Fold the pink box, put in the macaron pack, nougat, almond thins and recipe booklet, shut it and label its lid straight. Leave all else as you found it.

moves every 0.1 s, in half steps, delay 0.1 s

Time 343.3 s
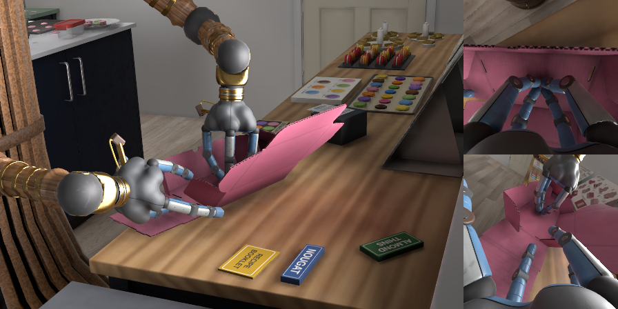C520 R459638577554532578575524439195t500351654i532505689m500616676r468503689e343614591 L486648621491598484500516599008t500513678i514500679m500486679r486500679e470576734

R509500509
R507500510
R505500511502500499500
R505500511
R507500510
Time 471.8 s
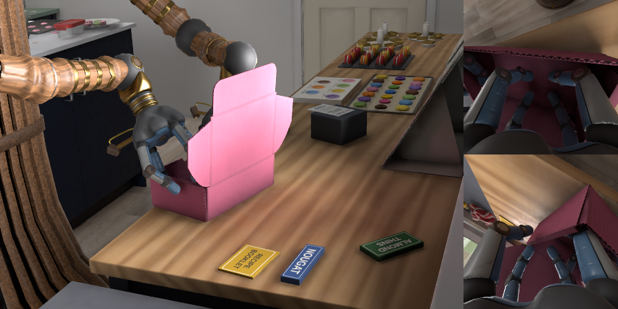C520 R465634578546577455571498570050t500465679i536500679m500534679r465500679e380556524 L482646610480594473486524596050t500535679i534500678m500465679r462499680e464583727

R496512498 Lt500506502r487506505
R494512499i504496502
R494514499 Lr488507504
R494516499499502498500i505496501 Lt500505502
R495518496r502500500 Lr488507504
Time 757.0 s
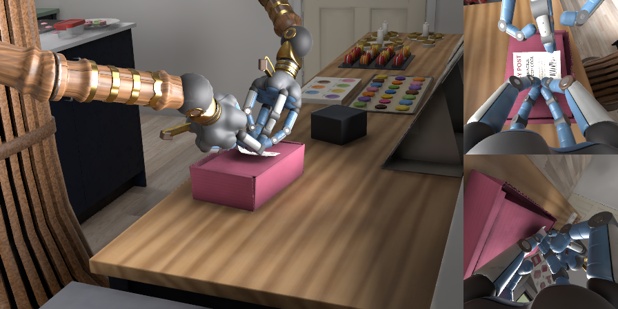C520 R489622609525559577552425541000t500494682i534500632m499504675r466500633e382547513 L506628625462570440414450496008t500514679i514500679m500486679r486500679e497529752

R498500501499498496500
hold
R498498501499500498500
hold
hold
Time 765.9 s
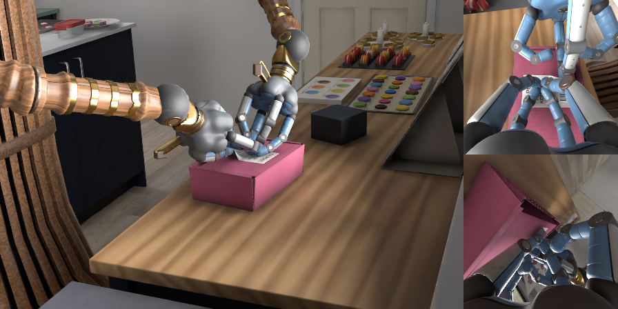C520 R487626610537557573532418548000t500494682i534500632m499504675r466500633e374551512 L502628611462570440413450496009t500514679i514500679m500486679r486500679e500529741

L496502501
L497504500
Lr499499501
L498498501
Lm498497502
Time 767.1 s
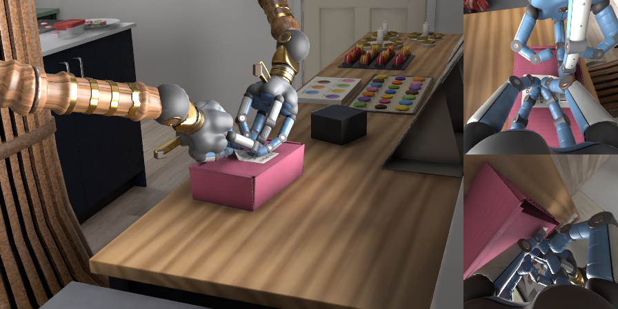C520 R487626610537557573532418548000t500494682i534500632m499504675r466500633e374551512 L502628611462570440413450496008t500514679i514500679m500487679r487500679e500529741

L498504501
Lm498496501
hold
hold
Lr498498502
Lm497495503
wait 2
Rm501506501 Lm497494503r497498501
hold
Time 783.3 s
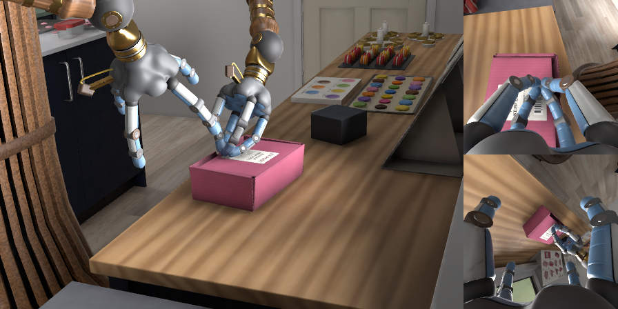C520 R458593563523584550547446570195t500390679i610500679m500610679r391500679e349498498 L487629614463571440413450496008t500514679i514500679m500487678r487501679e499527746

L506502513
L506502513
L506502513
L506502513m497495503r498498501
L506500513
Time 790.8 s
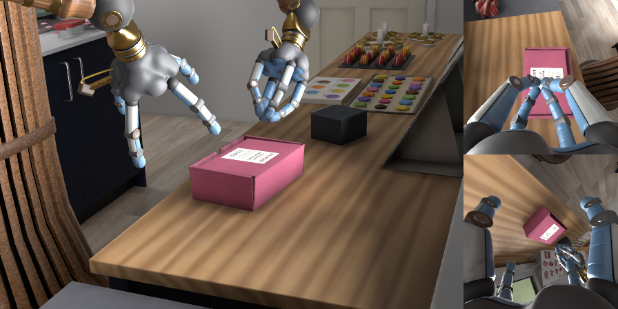C520 R458593563523584550547446570195t500390679i610500679m500610679r391500679e349498498 L511609621463571440413451495009t500514679i514500679m500486679r486500679e498523754

L504472519
hold
L498498501
hold
hold
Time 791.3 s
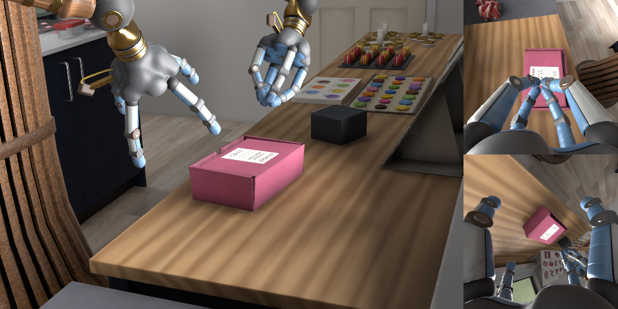C520 R459593563523584550547446570195t500390679i610500679m500610679r391500679e349498498 L512603625463571440413450495009t500514679i514500679m500486679r486500679e497519758

hold
L498498504
L499500506
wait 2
L500498503
hold
L500488510t500505500i505500500m500495500r495500500
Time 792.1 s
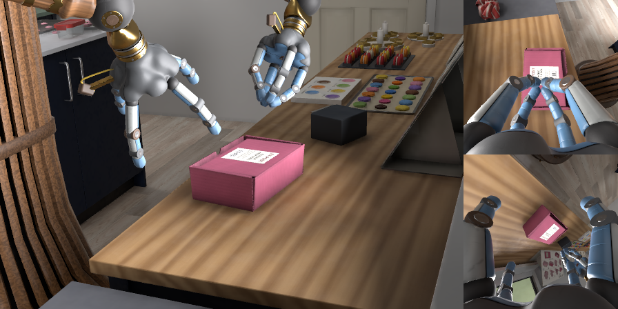C520 R459593563523584550547446570195t500390679i610500679m500610679r391500679e349498498 L512603626462571440413450496009t500514679i514500679m500486679r486500679e497519758

L504466524t500511500i511500500m500489500r489500500
L508450536t500515500i516500500m500484500r484500500e494472523
L509450540t500517500i519500500m500481500r482500500
L510454542t500518500i519500500m500481500r481500500
L514456544t500518500i519500500m500481500r481500500
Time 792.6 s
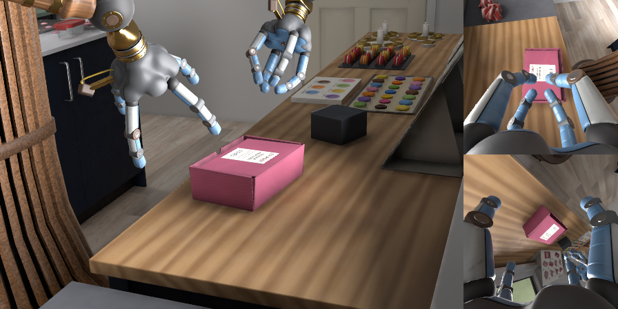C520 R458593563523584550547446570195t500390679i610500679m500610679r391500679e349498498 L513594633463571440413451495038t500529679i528500678m500472678r472500679e495513765

L513458547t500518500i519500500m500481500r481500500e490480524
L514456548t500517500i519500500m500481500r481500500
L516458550t500517500i519500500m500481500r481500500
L516464547t500517500i519500500m500481500r481500500
L514472541t500518500i519500500m500481500r481500500e494490512
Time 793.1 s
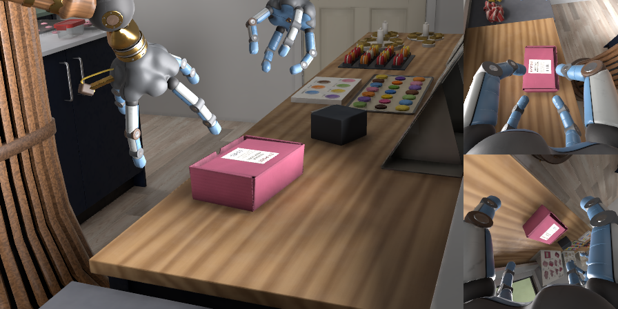C520 R459593563523584550547446570195t500390679i610500679m500610679r391500679e349499498 L518582645463571440413451495094t500557679i556500678m500444679r444500679e490507774

L514480534t500518500i519500500m500481500r481500500
L509488523t500518500i519500500m500481500r481500500
L502494510t500518500i519500500m500481500r481500500
Lt500517500i518500500m500481500r482500500
Lt500516500i518500500m500482500r482500500
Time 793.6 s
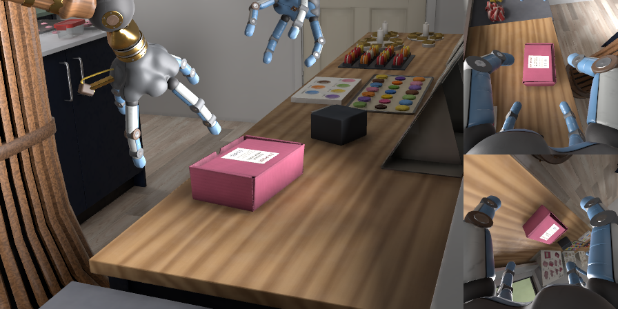C520 R459593563523584550547446570195t500390679i610500679m500610679r391500679e349498498 L521577653463571440413450495152t500586679i585500679m500415679r415500679e488505779

Lt500518500i518500500m500482500r482500500
Lt500510501i513500500m500487500r487500500
Lt500507500
Lt500504499r498500500
Lt500502499
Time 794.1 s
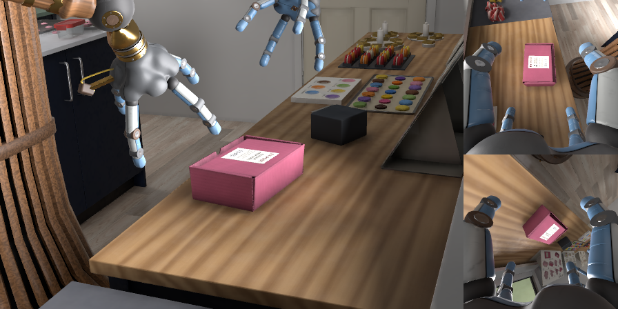C520 R459593563523584550547446570195t500390679i610500679m500610679r391500679e349498498 L521577653462571440413450496196t500608680i609500679m500390679r391500679e488505778

hold
hold
hold
hold
hold
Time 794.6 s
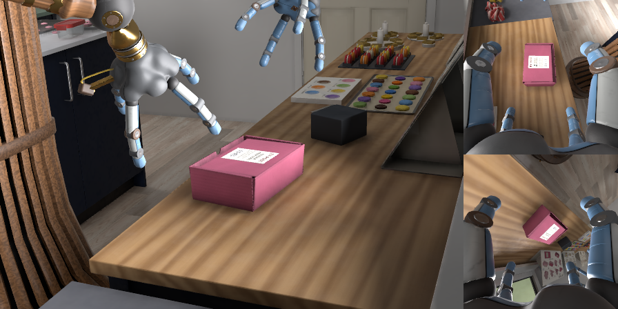C520 R459593563523584550547446570195t500390679i610500679m500610679r391500679e349498498 L521577653462571440413450496196t500610679i610500679m500390679r390500679e488505778

hold
hold
hold
hold
hold
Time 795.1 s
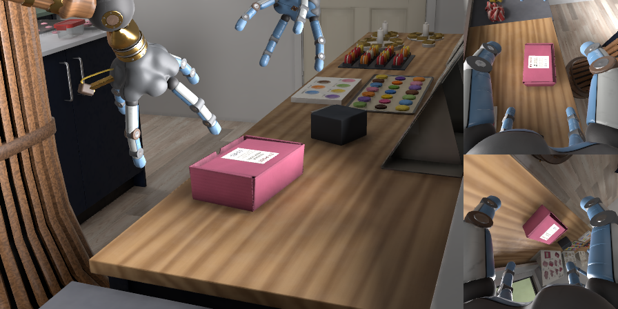C520 R459593563523584550547446570195t500390679i610500679m500610679r391500679e349498498 L521577653462571440413450496196t500610679i610500679m500390679r390500679e488505778

done
